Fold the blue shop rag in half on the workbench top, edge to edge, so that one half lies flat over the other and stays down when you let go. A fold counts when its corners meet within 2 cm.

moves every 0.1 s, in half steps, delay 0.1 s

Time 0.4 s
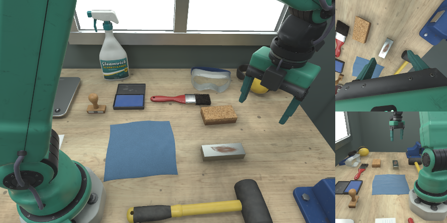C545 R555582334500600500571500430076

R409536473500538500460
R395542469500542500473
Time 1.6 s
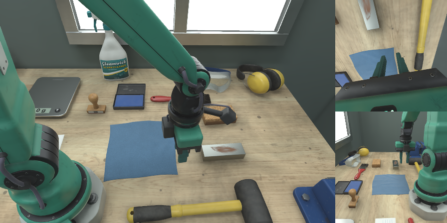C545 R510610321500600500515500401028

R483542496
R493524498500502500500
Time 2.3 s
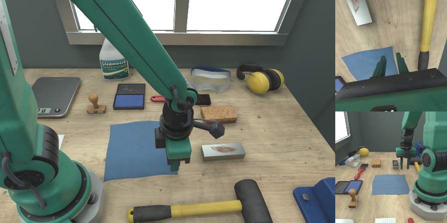C545 R507616320500600500511500401028

R500534500
R502550499
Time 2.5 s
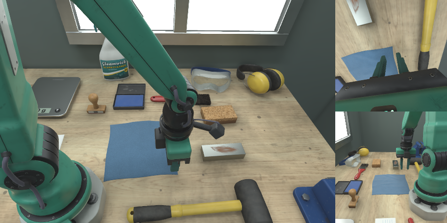C545 R507617320500600500511500401028

R502558499
R502552499
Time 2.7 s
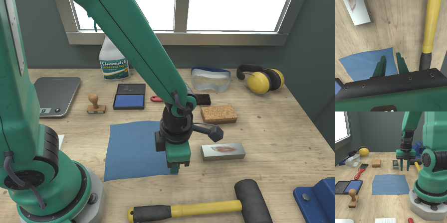C545 R507619320500600500511500401028

R500542500
R500530500
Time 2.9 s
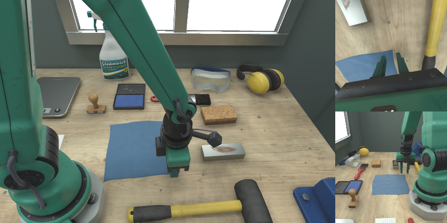C545 R507624320500600500511500401028

R500520500
R500512500
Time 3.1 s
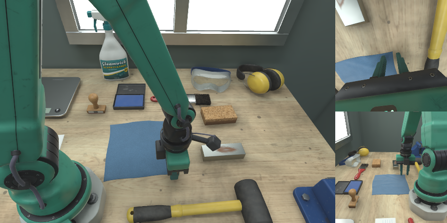C545 R507628320500600500511500401028

hold
hold
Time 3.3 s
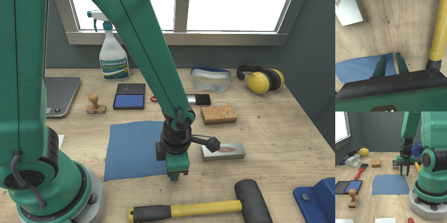C545 R507629320500600500511500401028

hold
R498502504500500500497
R499502508
R498502513
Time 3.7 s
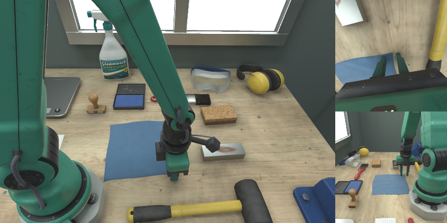C545 R507629320500600500511500401028

R499502514498500501497
R499502511498500501497
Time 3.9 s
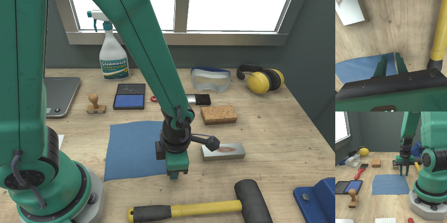C545 R507629321500600500511500401025

R499502511498500501497
R499504508500500500497
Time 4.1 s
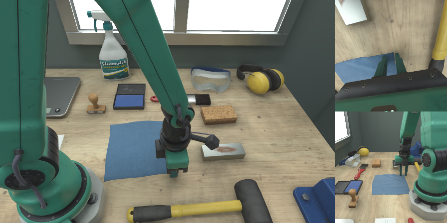C545 R507629322500600500511500401022

R498504507500500500497
R498504504500500500497
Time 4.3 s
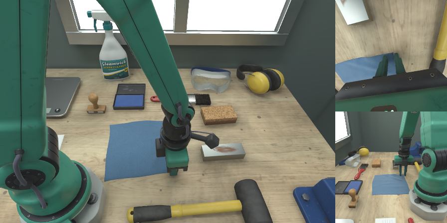C545 R507629323500600500511500401019

R500504503500500500497
R500502500500500500497
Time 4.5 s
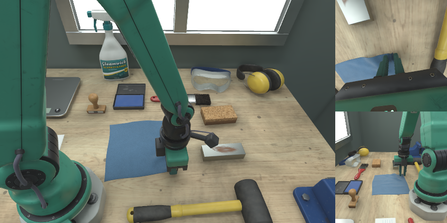C545 R507629323500600500511500401016

hold
R500504500500500500497
